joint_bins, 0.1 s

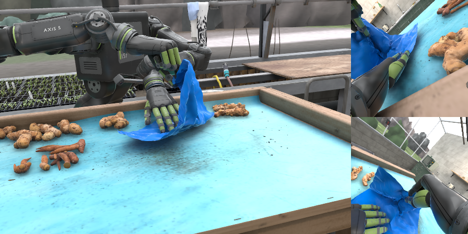R joints 91 89 -83 124 66 -40 32, 482 -335 1036, 40 10 -91, 88 22 41, 0, tips 14 41 125, 16 52 126, 6 45 63, -10 43 56, -22 41 51. L joints 70 -14 -92 85 27 -66 65, 390 -283 866, 16 -14 -98, -70 68 -22, 30, tips 55 -104 74, 26 -142 98, 4 -154 101, -17 -143 99, -39 -123 85. Torso joints 377. Camera 843 -971 1181, -48 82 -31, 87 49 -5

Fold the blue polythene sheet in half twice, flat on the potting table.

129 124 129 127 124 122 134 0 128 128 128 128 128 128 128 128 128 128 128 128 128 128 128 128 128 128 128 128 128 128 77 128 128 128 128 128 128 128 128 128 128 128 128 128 128 128 128
